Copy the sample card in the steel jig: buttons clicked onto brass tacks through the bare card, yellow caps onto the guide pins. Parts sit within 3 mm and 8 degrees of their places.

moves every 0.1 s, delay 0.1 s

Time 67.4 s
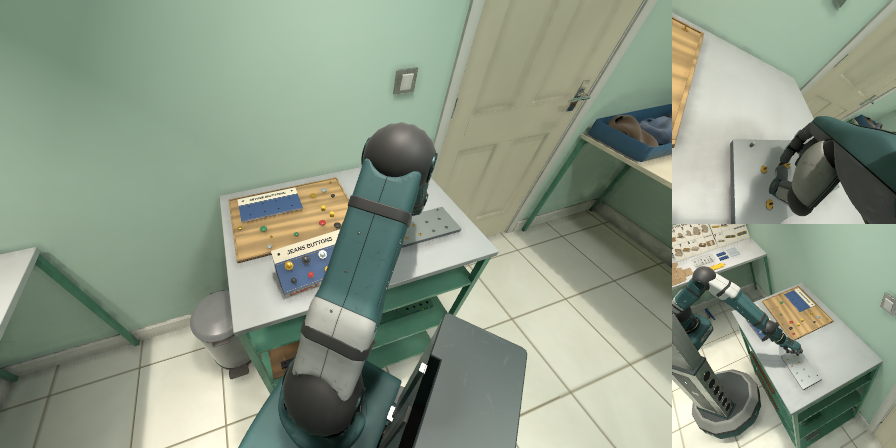C546 R563674416499600499546501589000t517535606i519556608m507545565e524558334 E440546

R548502497501507499500
R540505497500506499500
R532509497500505500500
R521512498t500503499i500498499
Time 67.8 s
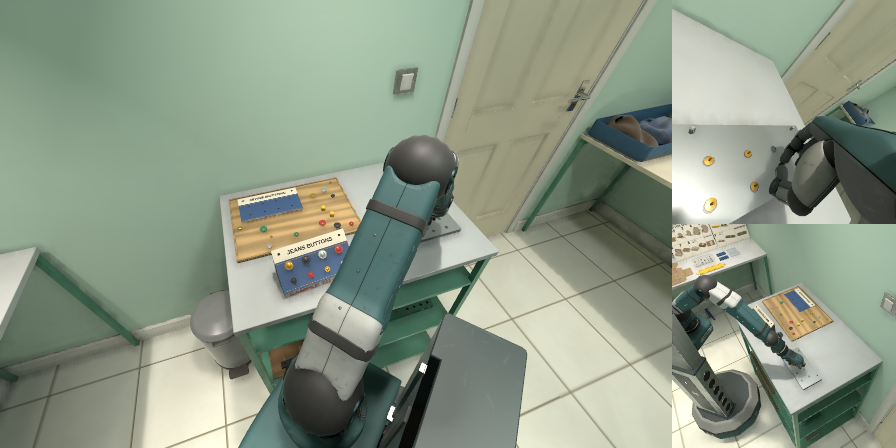C546 R580676416500600500554500584000t517535606i519556608m507545565e532564335 E440546

R512512499t500502499m500499501
R505507499500501499500m500499502
R502502499
hold
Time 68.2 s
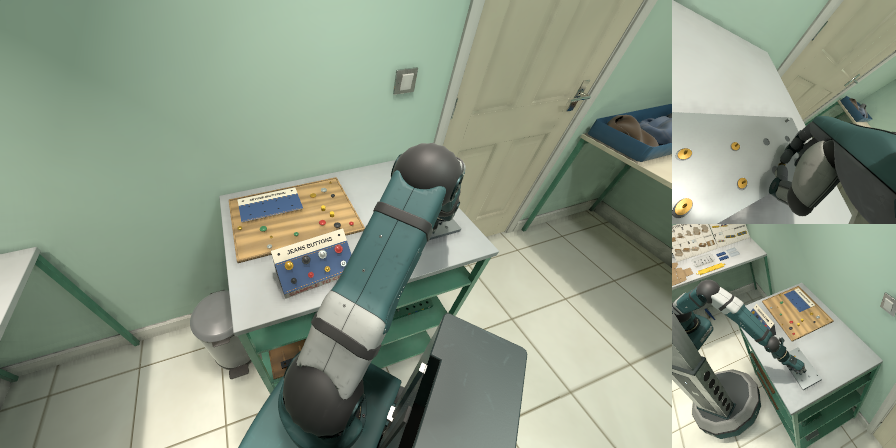C546 R583679415500600500556500583000t517535606i519556608m507544567e534566336 E440546

hold
R500500500500500500500
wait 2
R500505500
R500509501
R500510501
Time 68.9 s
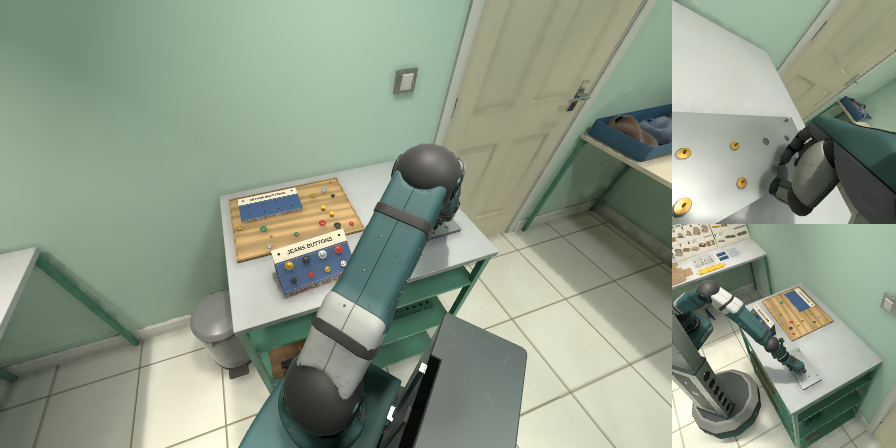C546 R583680415500600500556500583000t517535606i519556608m507544567e534567336 E440546

R500507500
hold
R500502500t500502500m500500501
R500501500t500501500i500499500
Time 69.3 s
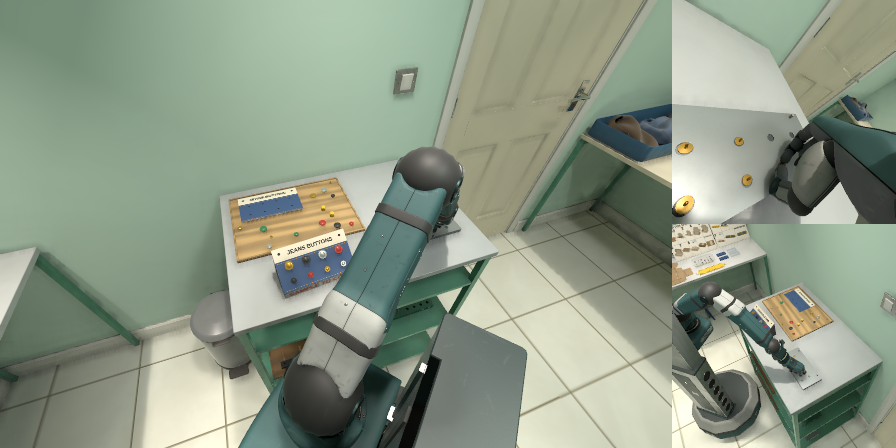C546 R583682415500600500556500583000t517535606i519556608m507544567e535568337 E440546

Rt500499500i500501500m500500499
Rt500498500i500503500m500500499
hold
Rt500499500
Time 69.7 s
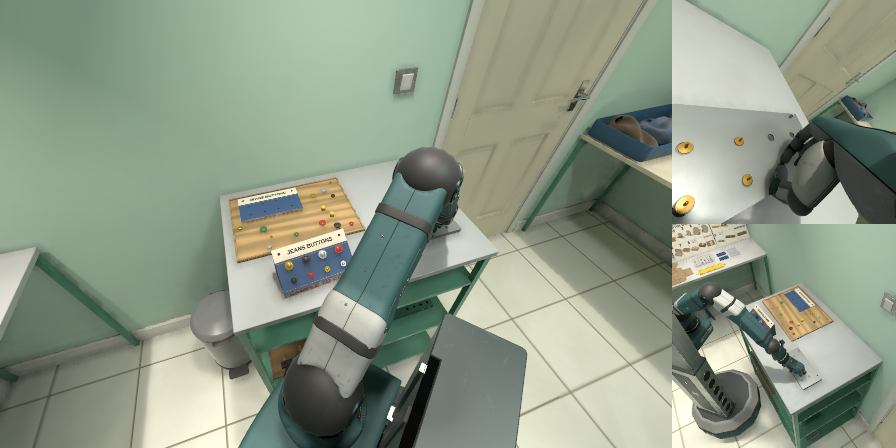C546 R583683415500600500556500583002t517534606i519557607m507544567e535568337 E440546

hold
R501500501
R502500503i499501501
R503500503
R502500503
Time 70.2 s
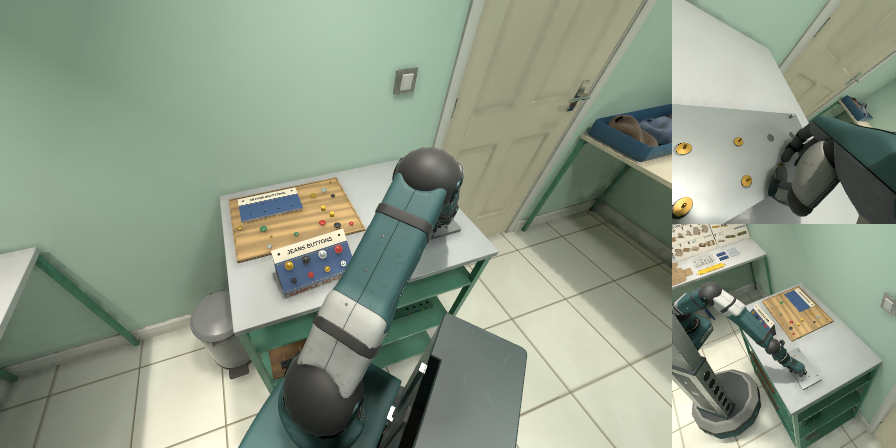C546 R583683416500600500556500583003t517533606i518559608m507544567e535569337 E440546

hold
hold
hold
R500498500
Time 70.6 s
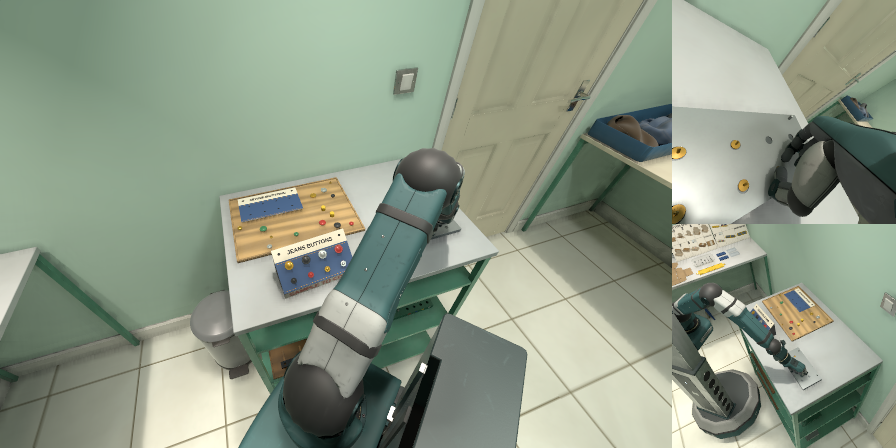C546 R584683417500600500556500583003t517533606i518559608m507544567e535569338 E440546

R499494500
R497487501500499500500i500501500m500500502
R492482505m500500504
R483481512500497500500m499500506
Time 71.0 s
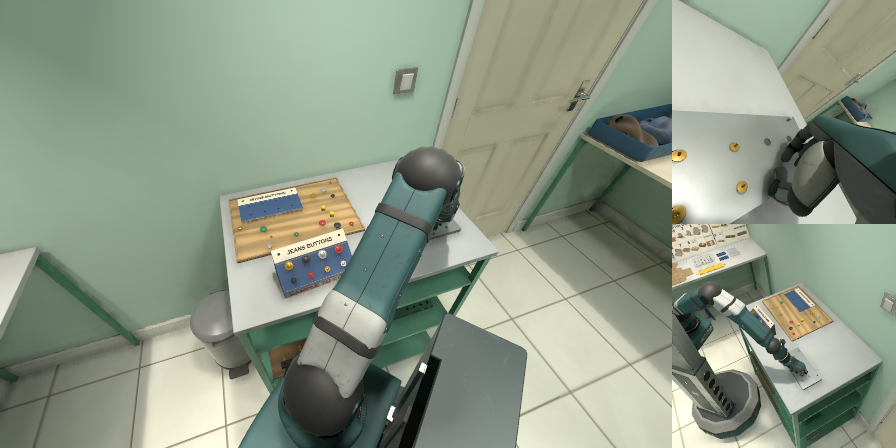C546 R583679417500600500555500583003t517533606i518560608m507544567e533567336 E440546

R474486519500495501500t500499500i500501500
R466491526501495502500
R460496531502496503500m500500502
R456498534503497504500
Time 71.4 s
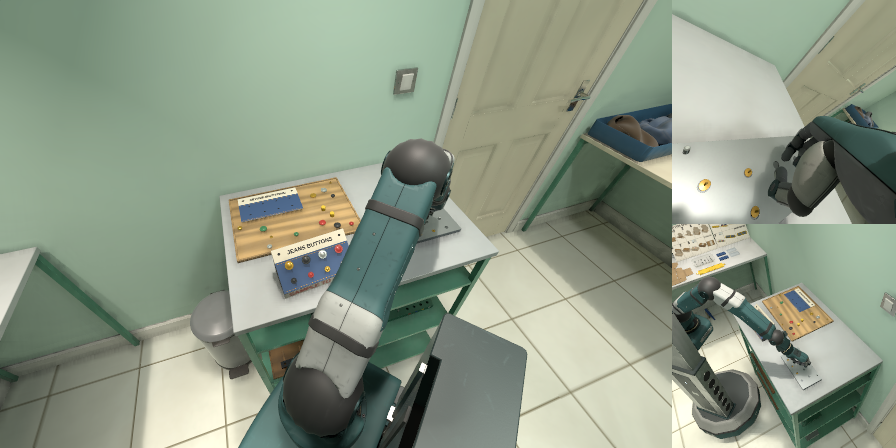C546 R572674425498600501550500586005t517533606i518561608m506544573e528566339 E440546

R454500534503499505500
R453500535504501506500m500500501
R453501535504502507500
R453501536505502508500
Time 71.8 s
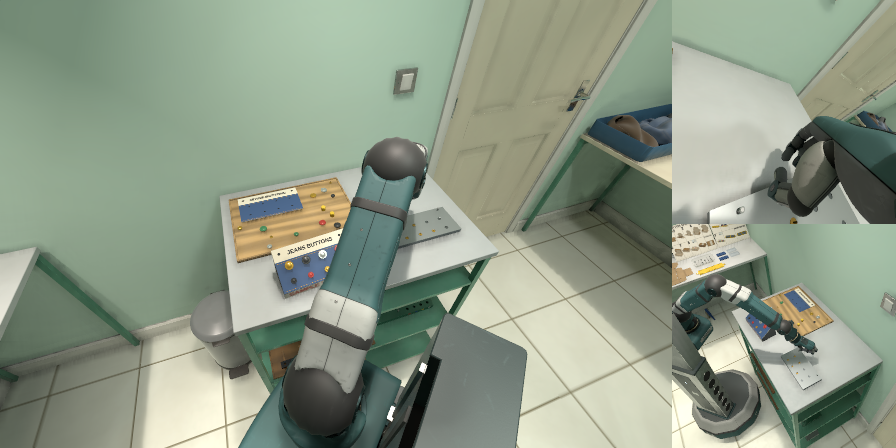C546 R553674440491599505549500587005t517532606i518561608m506543574e521569345 E440546

R453501535505503508500
R452500535505503508500
R452499535505502508500
R452500534505501507500
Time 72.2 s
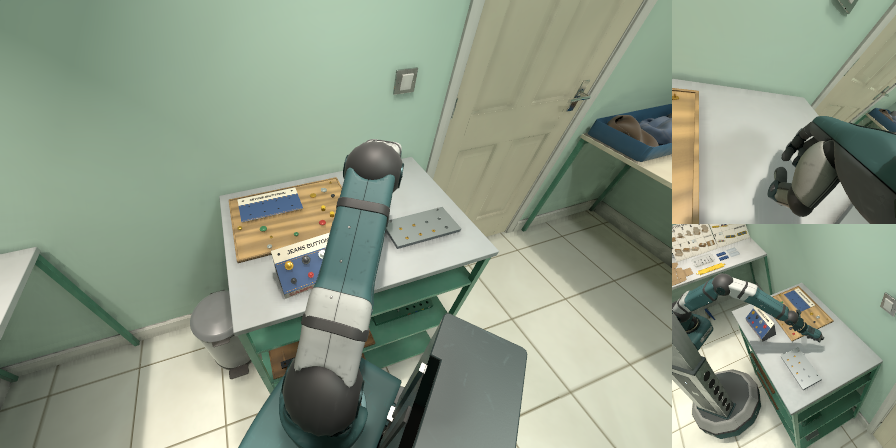C546 R534674454480597512553500585005t517532606i518561608m506543574e513576351 E440546

R452500534505501507500
R452500534504500506500
R454500533504499505500
R458502531503498504500
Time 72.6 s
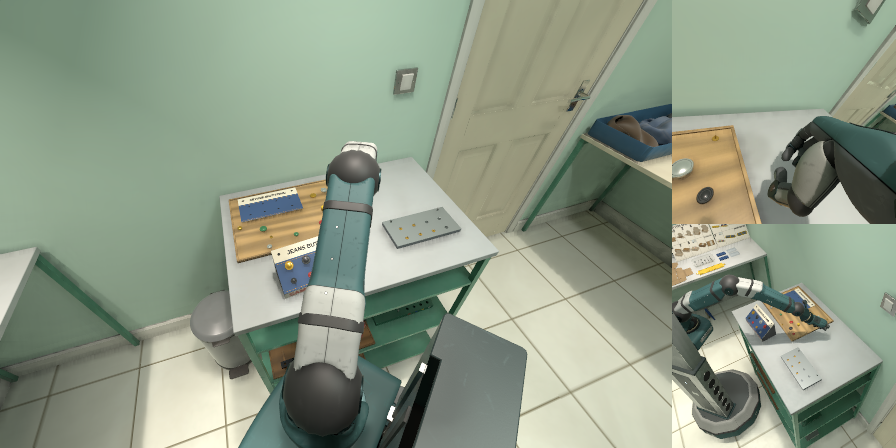C546 R515674469471594517553500585005t517532606i518561608m506543574e506585357 E440546

R463504528502497503500
R470509523502497501500
R477512517501497501500
R486514510
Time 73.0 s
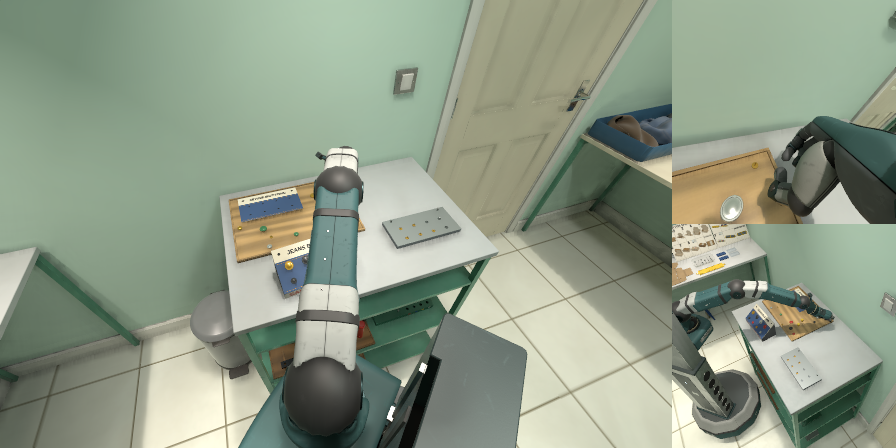C546 R501676479468593518550500587005t517532606i518561608m506543574e501598362 E440546

R492513506501499500500
R497508502
hold
hold
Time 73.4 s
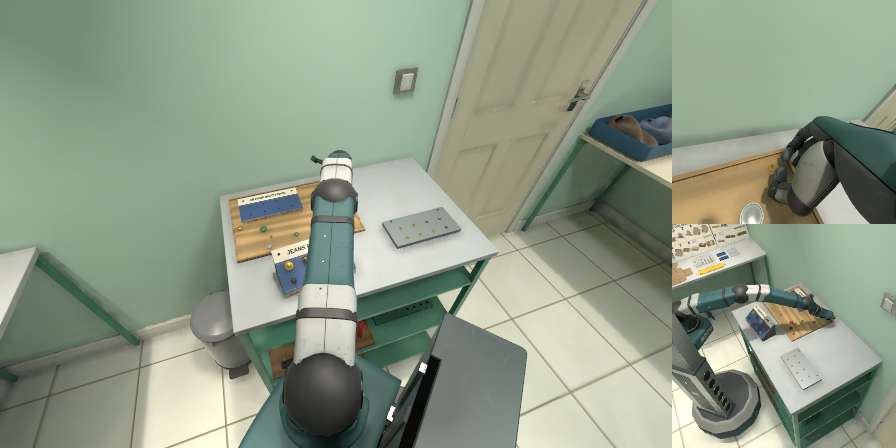C546 R497681482467593518549500587005t517532606i518561608m506543574e500602363 E440546

hold
hold
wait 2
R497505504
R493510507500499500500
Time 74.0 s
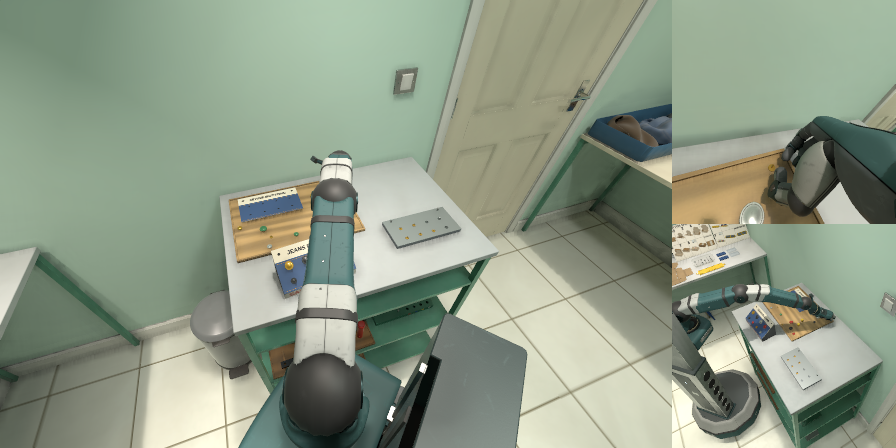C546 R497681482467593519549500587005t517532606i518561608m506543574e499603363 E440546

R493512506
R496509503
R498506501
R499505501
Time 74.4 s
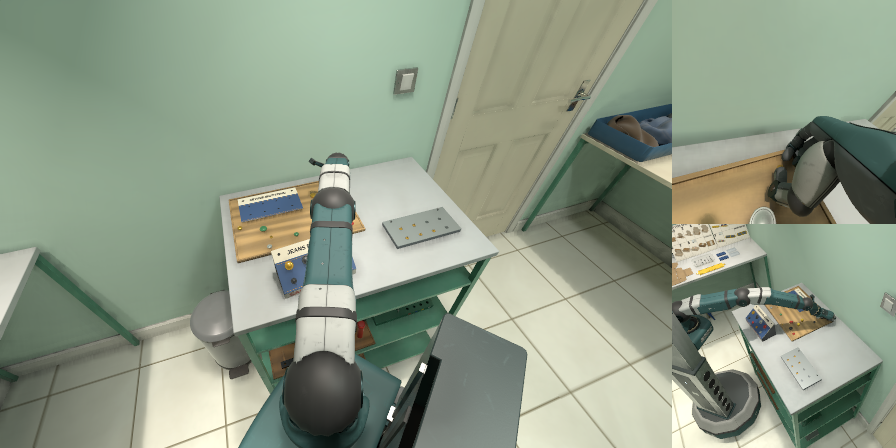C546 R495685484467593518548500588005t517532606i518561608m506543574e499610364 E440546

hold
Ri500501500
hold
Rt500505500i500496500
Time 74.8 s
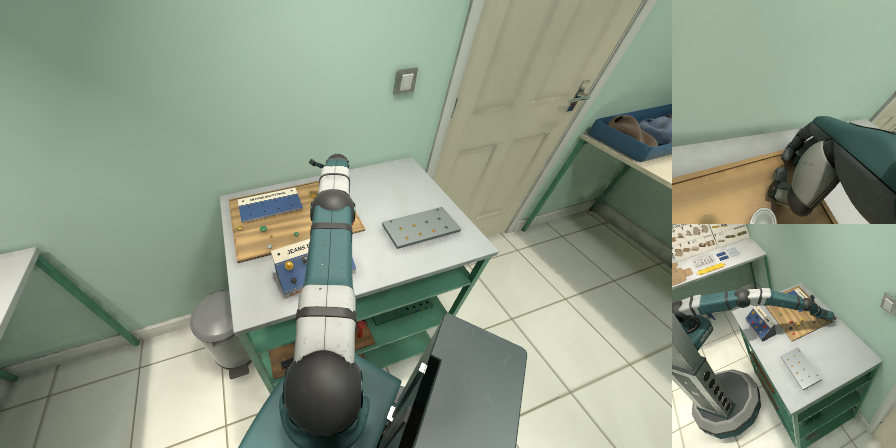C546 R495685485467593519548499588004t517532606i518560607m506543574e499611364 E440546

Ri500496501
hold
Ri500495500
Rt500499500i500497500
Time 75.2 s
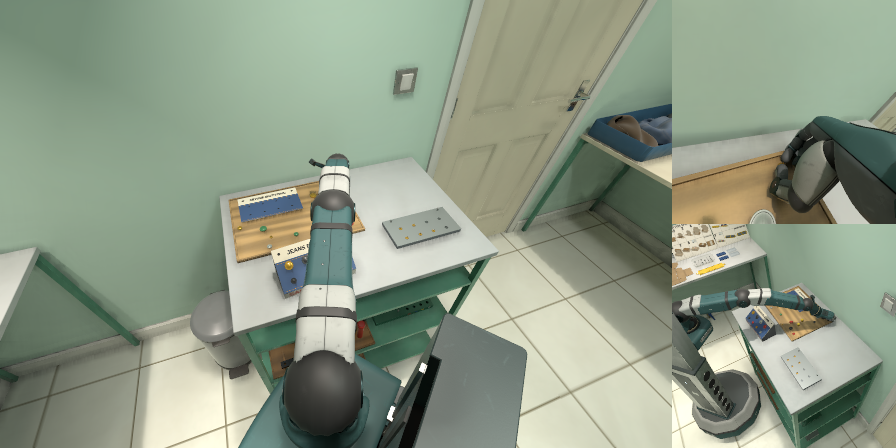C546 R495685485467593519548499588000t517537607i518558609m506543574e499611364 E440546

Rt501499499i501497498m500500499
Rt501502498i501496498m500500497
hold
Rm500500497
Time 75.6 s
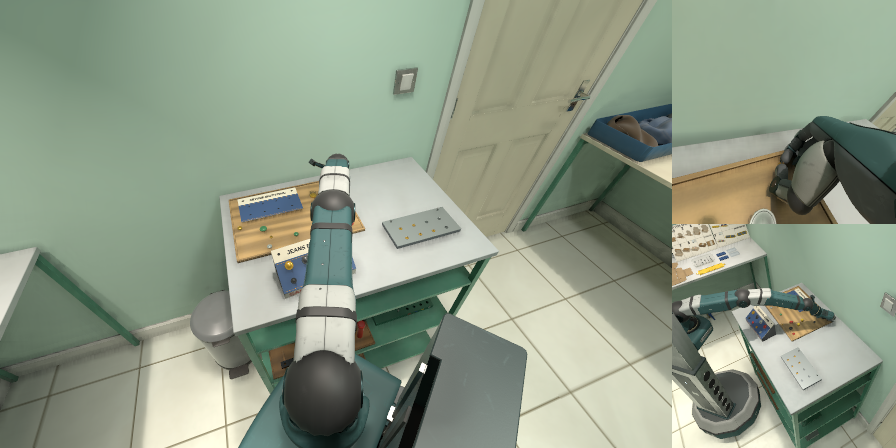C546 R495685485467593519548499588000t518538605i519554607m506543572e499611364 E440546

Ri500498500m500500497
Rt500501500m500500497
Rm500500497
Rt500502500i500498500m500500497
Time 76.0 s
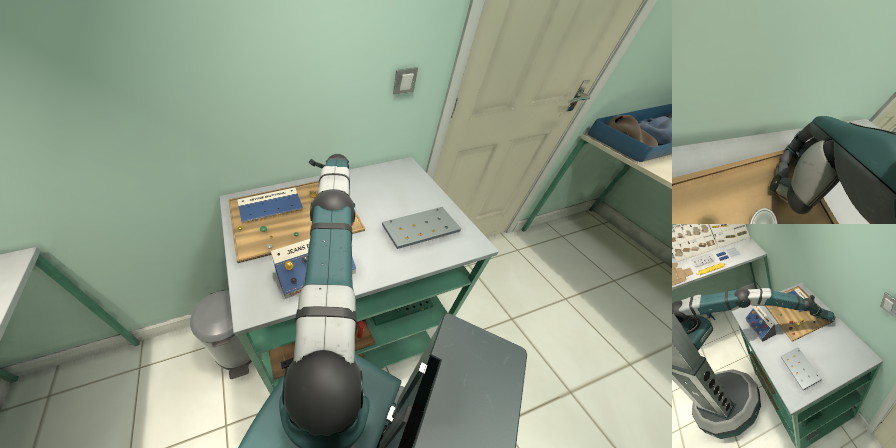C546 R495685485467593519548499588000t518538605i519552606m506543568e499611364 E440546

Rm500500497
hold
Rm500501499
Rt500501500i500499500m500500501
R498502499t500499500i500501500
R498499499t500496500i500504500
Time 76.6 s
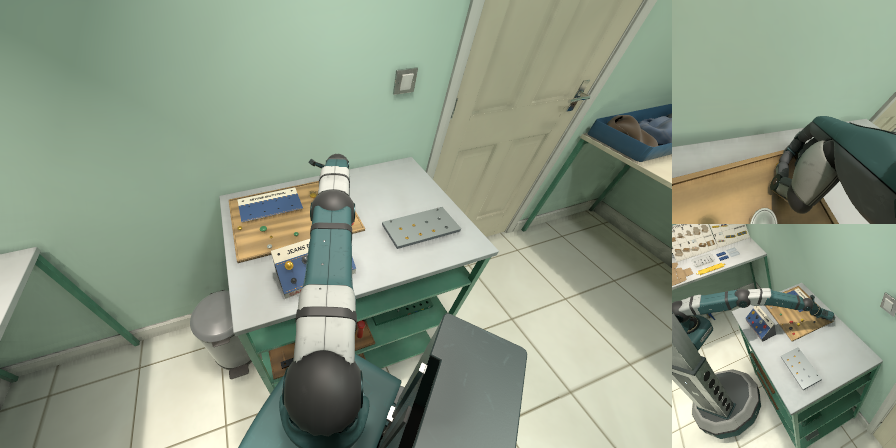C546 R495685484467593519548499588000t518539605i519552607m506543566e499611364 E440546

R499495499t500494501i499506500
R501492498t500493501i499509500m500500502
R505491495t500497501i499506501
R506492494500501500500m500500502
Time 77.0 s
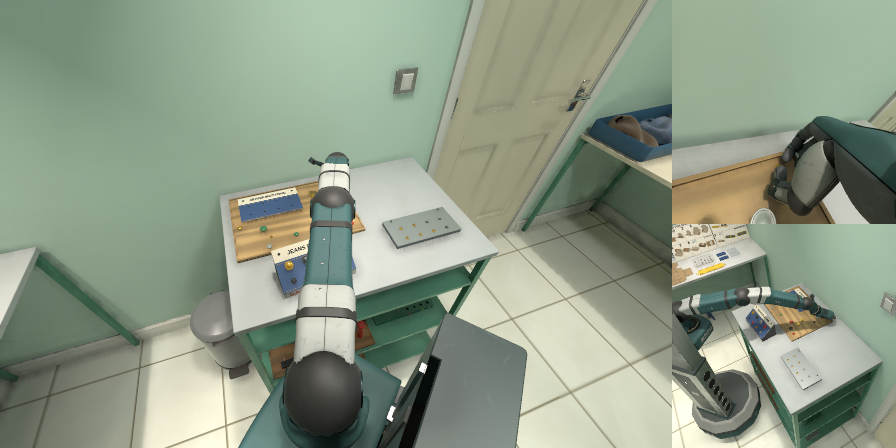C546 R496683483467593518548500588004t518532606i518560607m506543568e499606363 E440546

R505493494m500500506
R503496496
Rm500500502
Rm500501502
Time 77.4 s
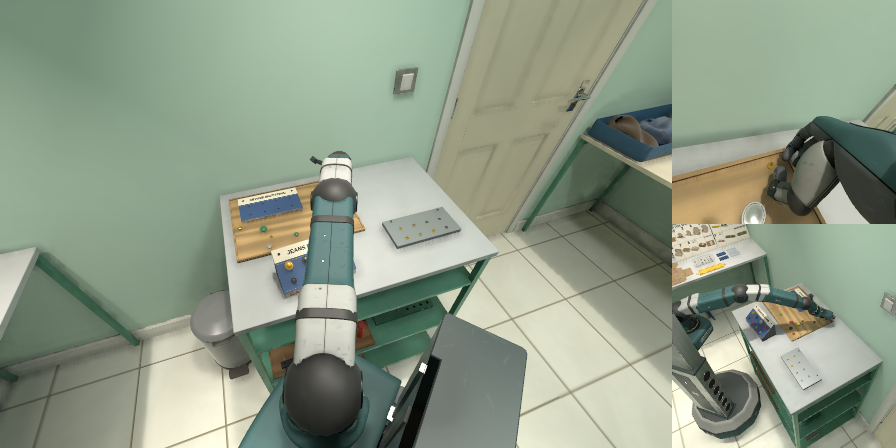C546 R497681482467593519549500587004t518533606i518561608m506543573e499602363 E440546

hold
hold
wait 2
R496505505
R492509509500499500500
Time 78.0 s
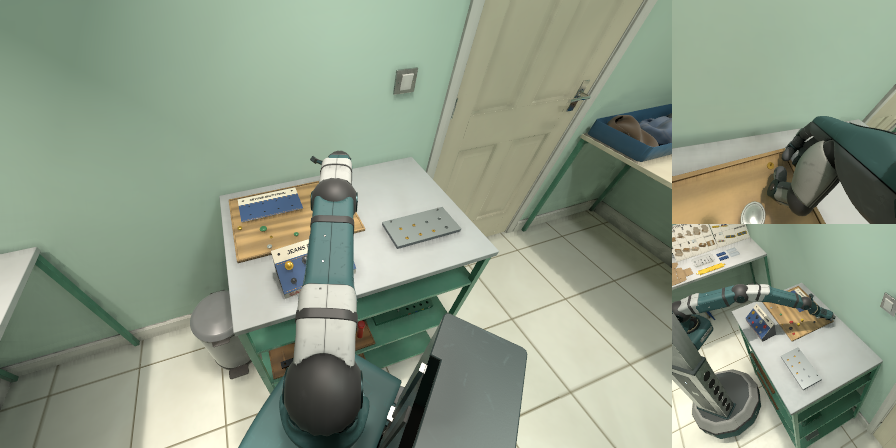C546 R497681482467593519548500587005t518533606i518561608m506544574e499604363 E440546

R492511509
R496509505
R498506502500500500500
R499504501
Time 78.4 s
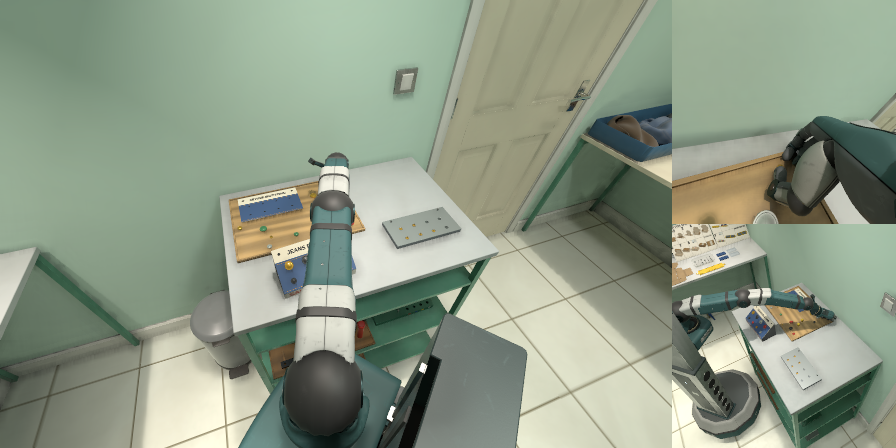C546 R495685485467593518548500588004t518533606i518561607m506544574e498612364 E440546

R499504500
hold
hold
Rt500505500i500497501
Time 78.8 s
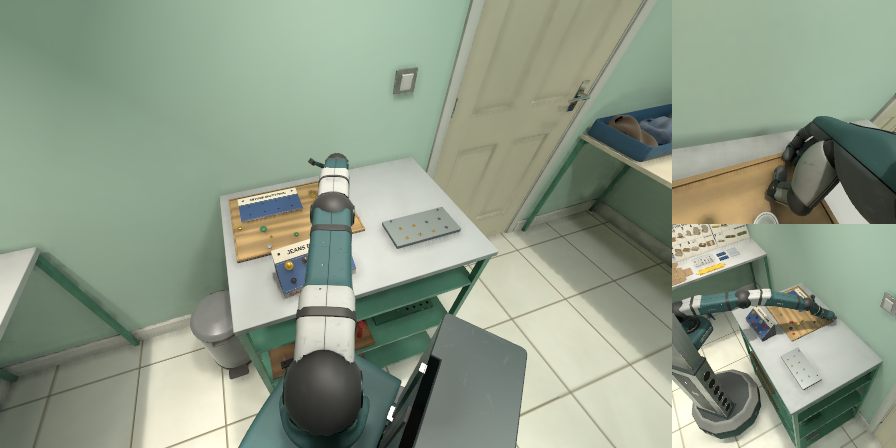C546 R495685485467593518548499588004t518533606i518560607m506544574e498612364 E440546

hold
Ri500496501
Ri500496501
Ri500496501
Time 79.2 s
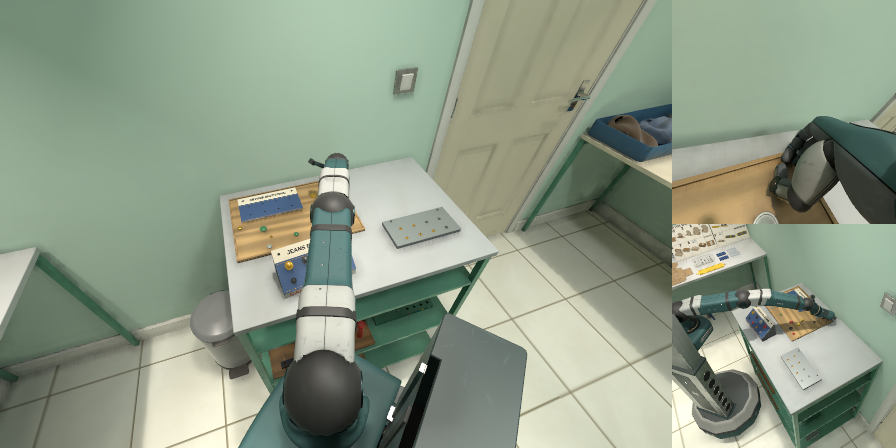C546 R495685485467593519548499588000t518538606i519557608m507544574e498612364 E440546

Rt499501500i500495500
Rt500502500i501495500
Rt500504500
Rt500504500
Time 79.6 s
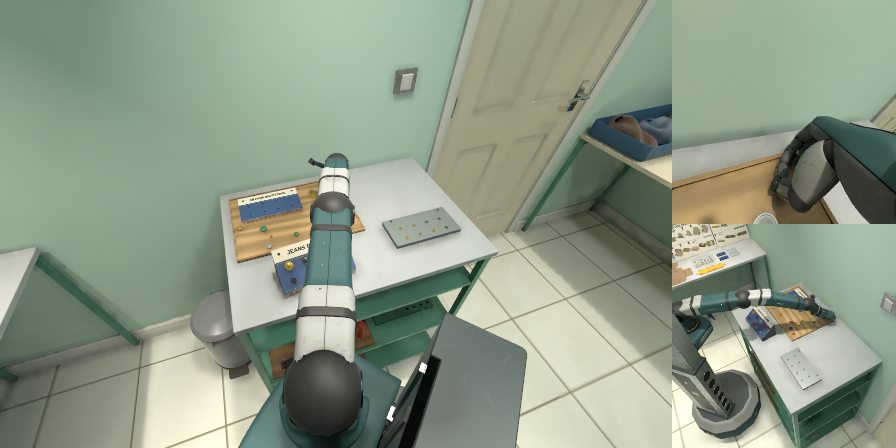C546 R495685485467593519548499588000t518539606i519552608m507544574e498612364 E440546

Rt500499500i500499500
Rt500501498i500497498m500500499
Rt500503497i500495497m500500497
Ri501495497
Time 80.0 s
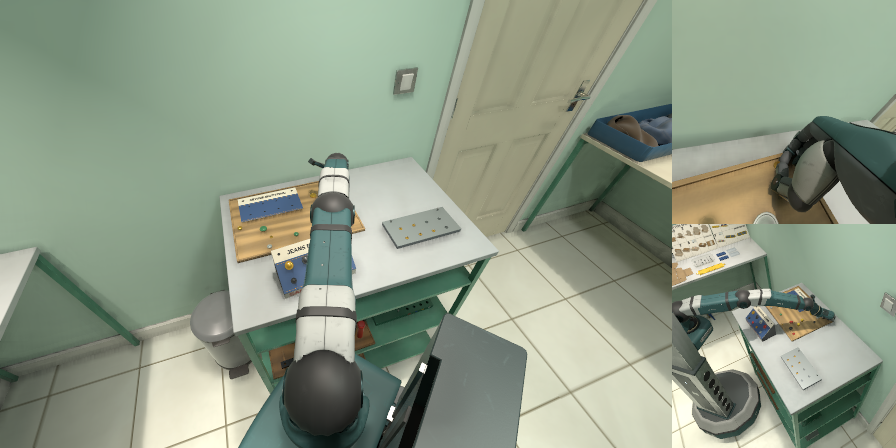C546 R495685485467593519548499588000t518540606i519552608m507544573e499612364 E440546

Ri501496498m500500497
Rm500500497
Rm500500497
Rm500500497
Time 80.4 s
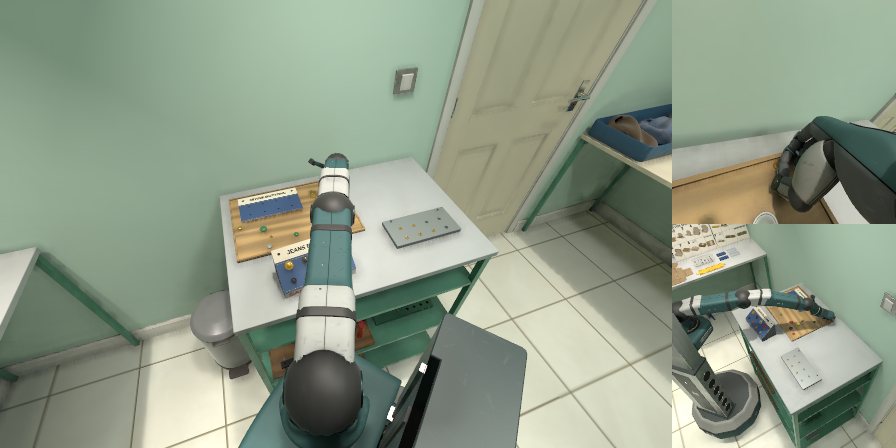C546 R495685485467593519548499588000t517540606i520551608m507544569e498612364 E440546

Rt500503499i500497499
Rt500501500i500499500m500500501
R498503500t500499500i500501500
R498500499t500496500i500503500
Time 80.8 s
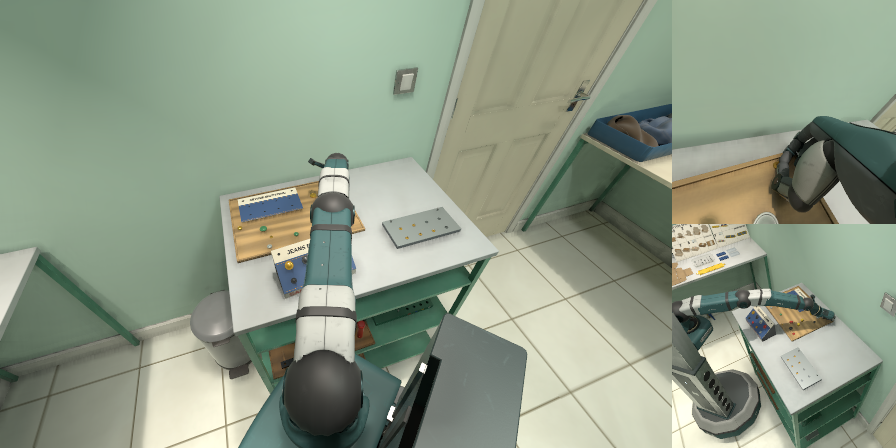C546 R495685485467593518548499588000t517540606i519552608m507544569e498613364 E440546

R498496499t500494501i500506500
R501493497i499510500m500500502
R505491495t500496500i499507500m500500504
R506491494500501500500
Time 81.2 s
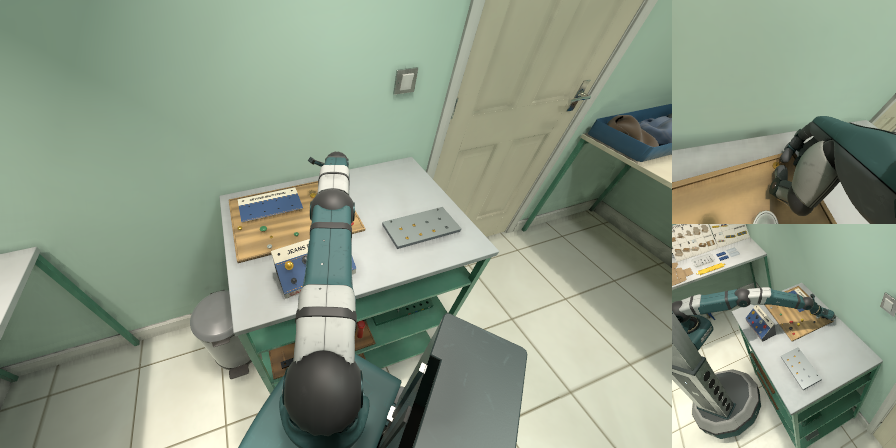C546 R495682484467593518548500588003t517534607i519560608m507544571e499608363 E440546

R505493494
R503496496m500500501
R502498498
hold
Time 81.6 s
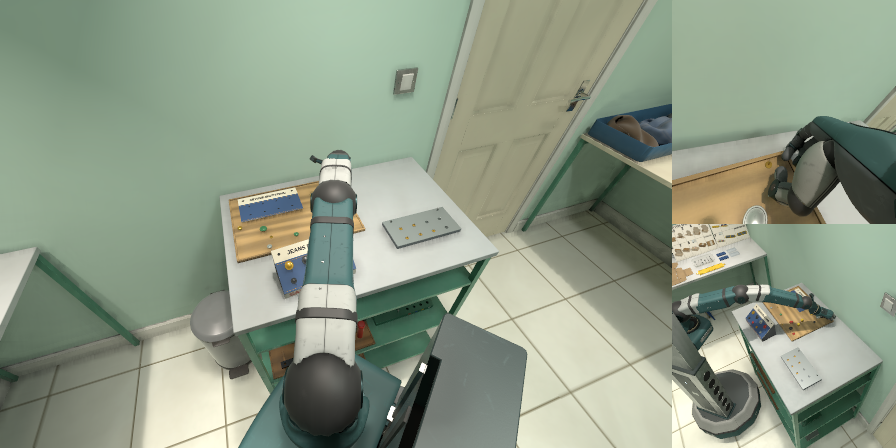C546 R497681482467593518548500588004t517533606i518561608m507544573e499603363 E440546

Rm500500501
hold
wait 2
R500500500501503503500
R500500499503505505500
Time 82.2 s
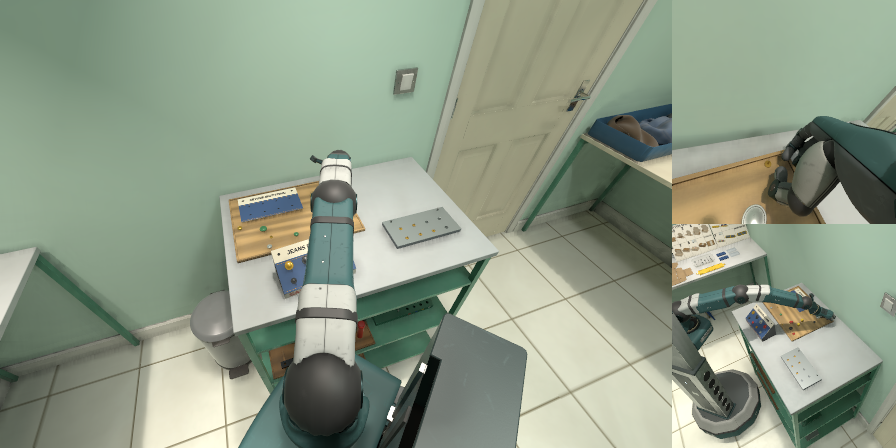C546 R497681482466592519550500587004t517533606i518561608m507544574e499603363 E440546

R500500499502504504500
hold
hold
hold
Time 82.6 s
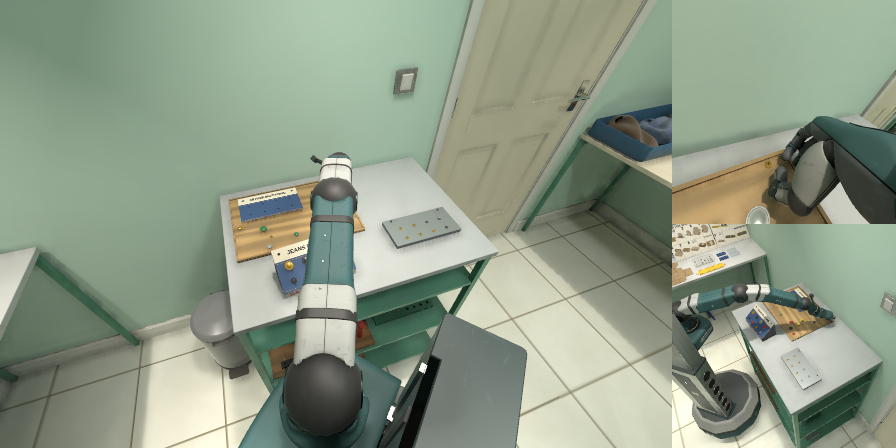C546 R497681482464591522553500585004t517533606i518561608m507544574e499602363 E440546

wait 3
R499494498
R497488496
R493484489500499500500
R488485481500498500500t500504500i500495500
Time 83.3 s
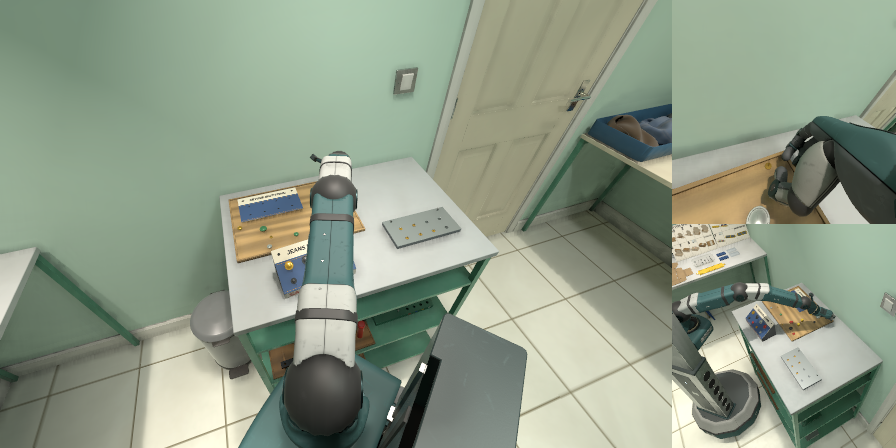C546 R496678481464591522553500585004t517533606i518561608m507544574e499596361 E440546

R482489472500496499500
R477493466499494498500i500495500
R473497461498492496500t500502500i500495500
R470499457497490495500i500495500
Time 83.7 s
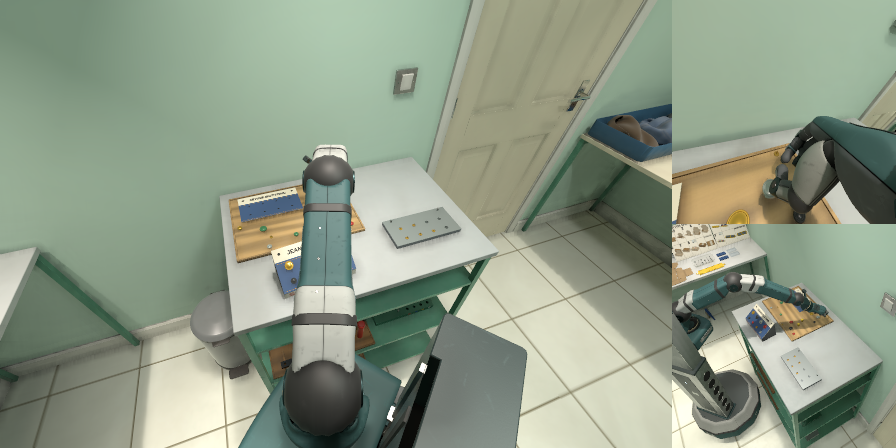C546 R488674469465591520547499588000t517537606i519556608m507544574e495580355 E440546

R468499455496488494500t500502500i500495500
R467499455496486492500i500497500
R466500454496484491500t500503500
R466501454497483491500t500504500
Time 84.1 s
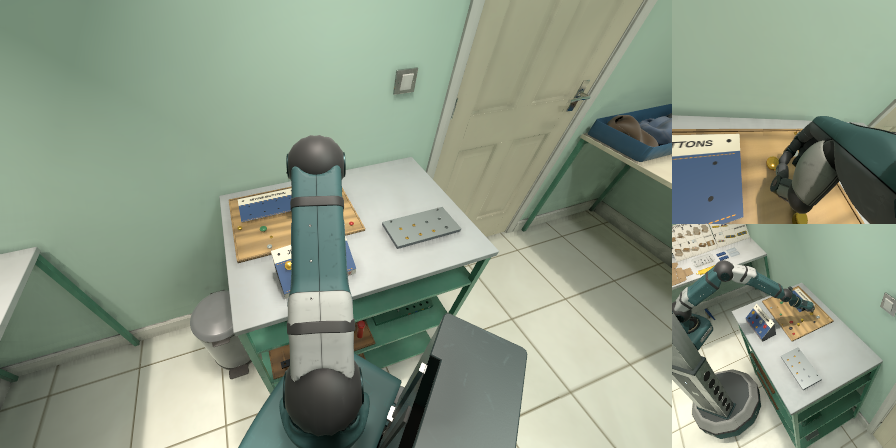C546 R476673451471595511531499595000t517538606i519552608m507544574e490567348 E440546

R466500454497483491500t500504500
R465499454498483492500t500500499i500498498
R465499454498483492500t501502498i501495497m500500497
R466500455499484493500t501503498
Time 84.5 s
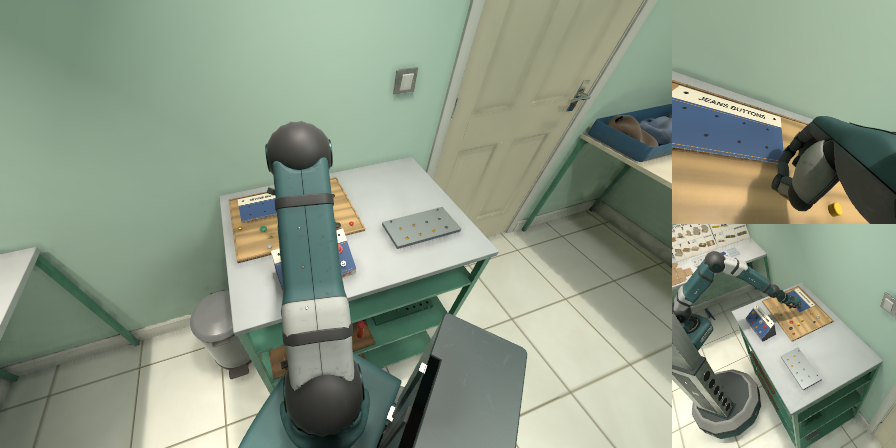C546 R464673431481598503507499600000t517540606i519552608m507544574e484558340 E440546

R469502460499487495500m500500497
R473505465499490497500m500500497
R479510473499493498500m500500497
R484513479500495499500m500500497
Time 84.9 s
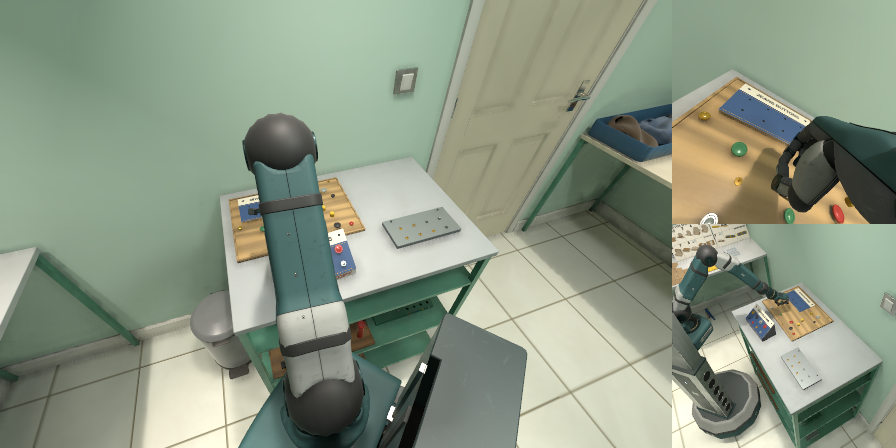C546 R453675415487599499490500599000t518540606i519551608m507544570e480554335 E440546

R490514487m500500497
R494513493500499500500m500500497
R497509497m500500497
hold
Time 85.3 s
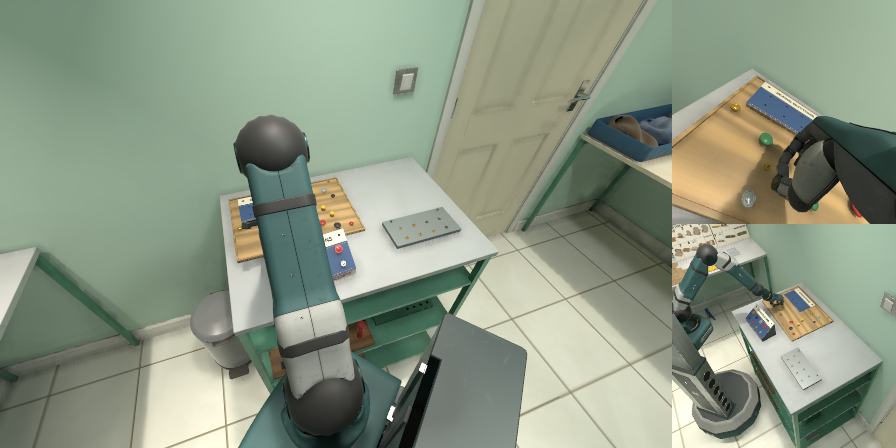C546 R450680411488599499486499599000t518540606i519551608m507544566e478556336 E440546

hold
hold
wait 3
R493503501500499500500
R487506502499498500500
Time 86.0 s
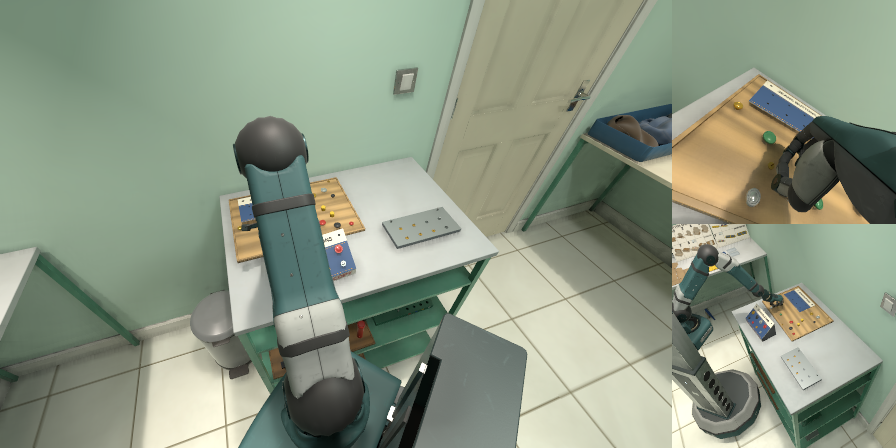C546 R448681411488599499486500599000t518540606i519551608m507544565e477556336 E440546

R487508502499498500500
R491507501500498500500
R497505500
R502503500500500500500
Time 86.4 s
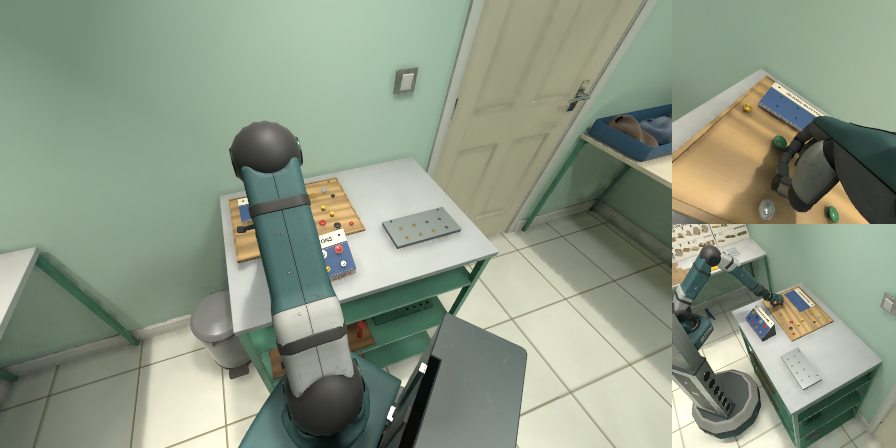C546 R445684411488599498483500599000t518540606i519551608m507544565e475559338 E440546

R505502501500501500500
R505501501
R505500502500501500500
R505500502
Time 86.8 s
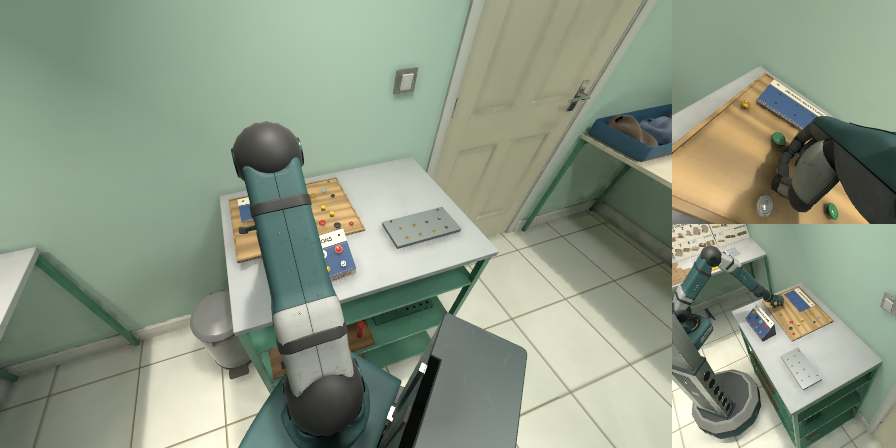C546 R447684412488599498484500599000t518540606i519551608m507544565e476559338 E440546

R506500502500501500500
R507500503500502500500
R506499503
R504500502
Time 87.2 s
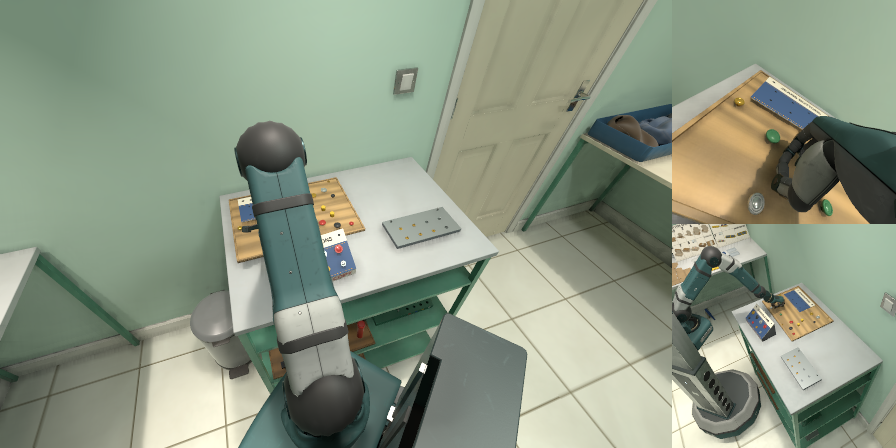C546 R449684413488599498486500599000t518540606i519551608m507544565e477559339 E440546

R502500501
hold
Rt500501499i500500499m499500502
R499499500t500496500i499506500m500498504
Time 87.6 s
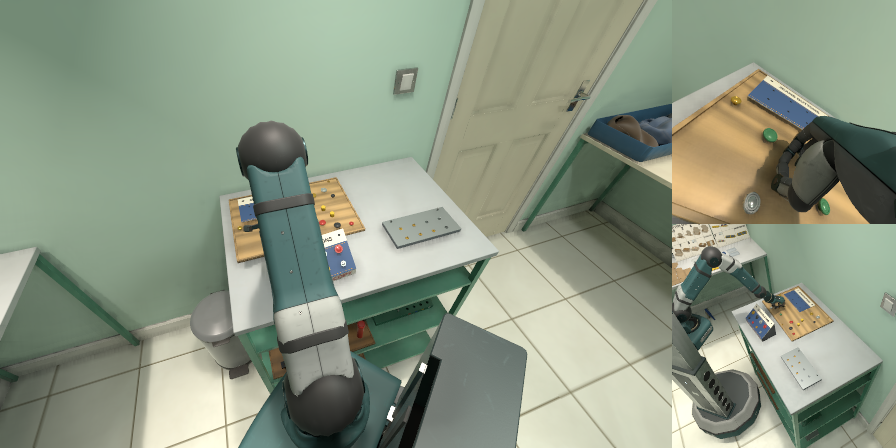C546 R450684413488599498487500599000t518540606i519551608m507544565e477559339 E440546

R501497499t500493501i499510500m499499507
R505496499500501500500m500500505
R508496499500502500500t500496500m500501504
R507498499m500500502
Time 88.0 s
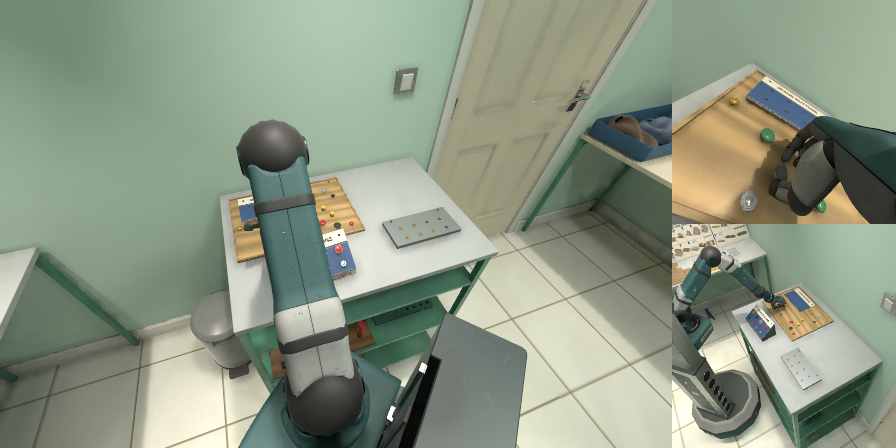C546 R451683413488599498488500599003t517533607i518560608m506543572e478558338 E440546

R504500499500501500500m500500502
Rm500500502
R501500500
hold
hold
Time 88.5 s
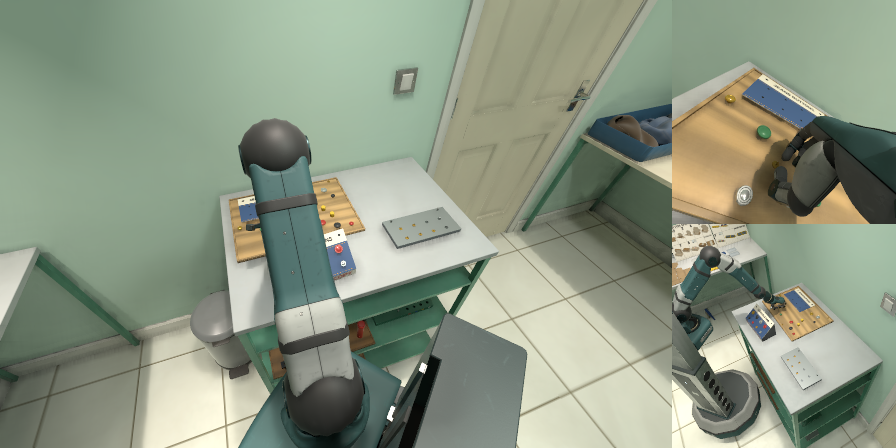C546 R452683412488599498489500599004t517533606i518561608m506543574e479558338 E440546

hold
R497504502500499500500
R494507503
R495508502
hold
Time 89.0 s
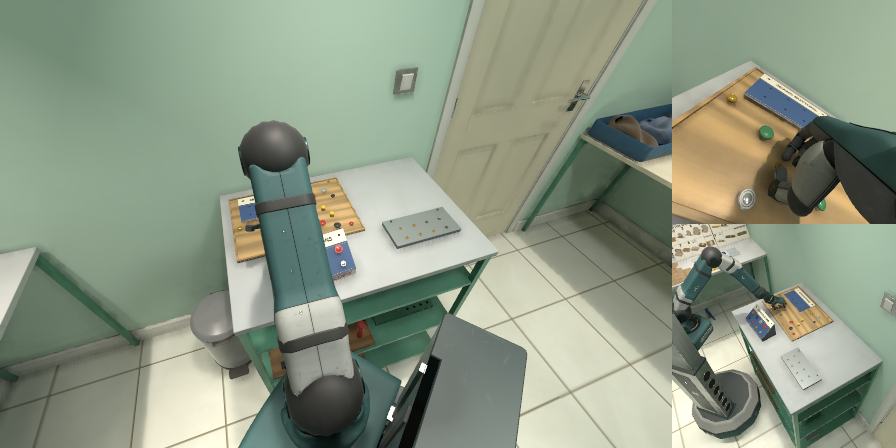C546 R451685413488599498488500599004t517533606i518561608m506543574e478560339 E440546

R499501500
Rt500505500i500496500
hold
R500501500i500495500
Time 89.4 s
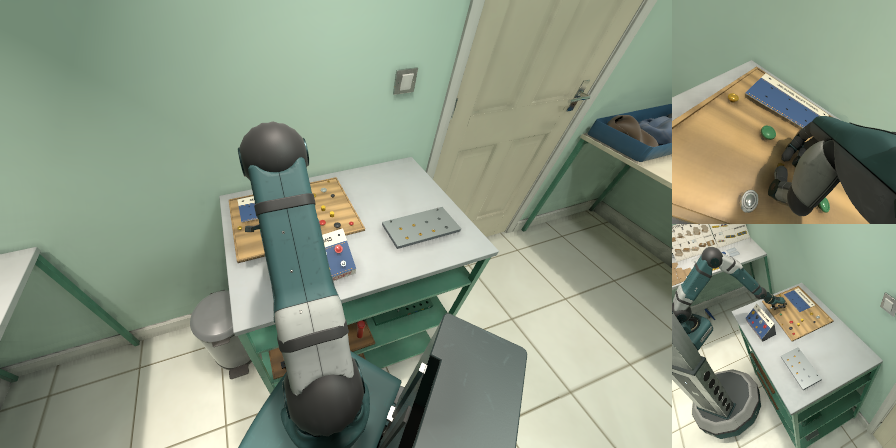C546 R450685413488599498488500599000t517536606i518558608m506543574e478560340 E440546

Ri500495500
Rt500498499i500499499
Rt501500498i501497498m500500497
Rt501501498
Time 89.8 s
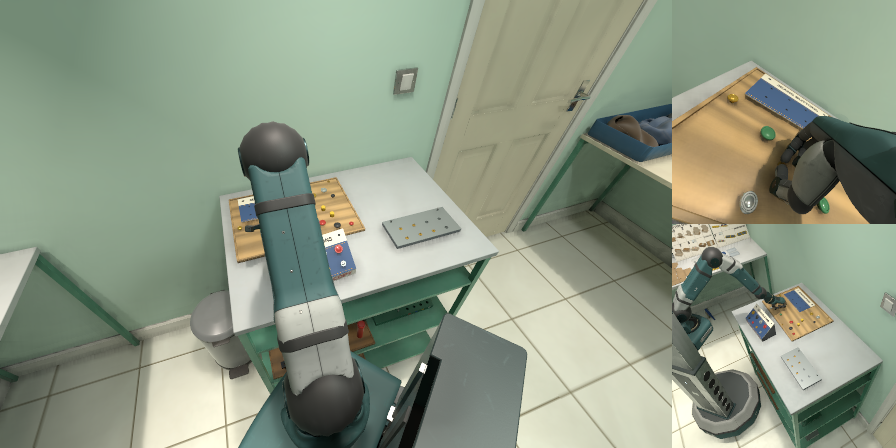C546 R451685413488599498488500599000t518536606i519557607m507543574e478560340 E440546

Rt500503499m500500497
Rm500500497
Rm500500497
Ri500497499m500500497
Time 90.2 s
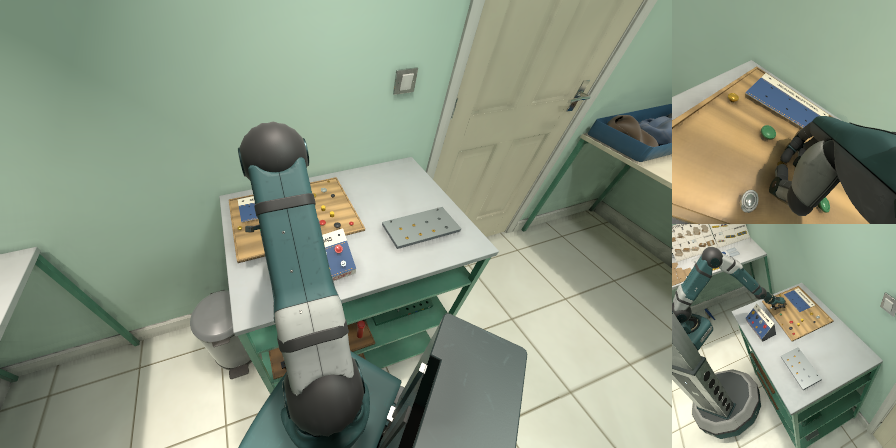C546 R451685413488599498488500599000t518536606i519557607m507543570e478560340 E440546

R500500500m500500497
R500495500m500500497
R502489500
R506481501501501500500t501503499m500501498
